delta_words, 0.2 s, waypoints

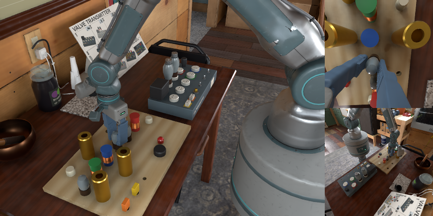R -157 623 692, 0 100 0, -72 0 70, 30. Camera 696, 0 59 80, 100 0 0

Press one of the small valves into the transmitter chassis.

R up 8 cw 1 close 29
